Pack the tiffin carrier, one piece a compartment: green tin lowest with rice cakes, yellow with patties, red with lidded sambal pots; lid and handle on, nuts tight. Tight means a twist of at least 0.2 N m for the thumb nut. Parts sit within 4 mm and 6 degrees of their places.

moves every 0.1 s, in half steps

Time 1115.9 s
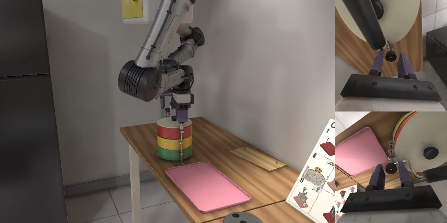C516 R513592544502600501486500599033e479539470 L498590587501600498401501515034e531518657

R503426494500478500536 L501440524502480502500e488476539
R521432474500472500500 L502450553500472502500
R544450453500466500500 L501464579500466500500
R564468435498464500500 L501470597500464500500
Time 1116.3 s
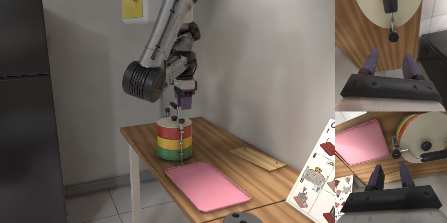C516 R517578539502600501468499595041e484539464 L498580597500600498400500497063e525511671

R573480426498464500500 L503470597500464500500
R571486424500464500500 L503474595500464500500e411424594
R565488427500466500500 L502478589502468500500e385434588
R549488441500474500500 L500482572502474500500e396448563
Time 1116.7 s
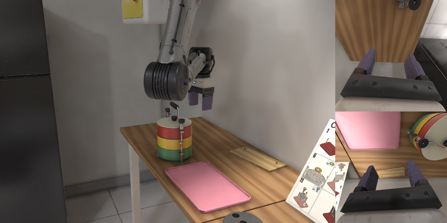C516 R531575524501600502445499583069e500535448 L499574616501600499404500472070e507495691

R535490460498484500500 L500486550500482500500
R518496480498492500500 L501492526
hold
hold
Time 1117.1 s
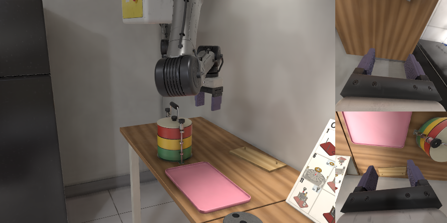C516 R535574519501600501438500579069e506531442 L499572623501600499406500465070e498489696

R500500498500500500500
hold
R500500500 L500500500500498500500
L500500500
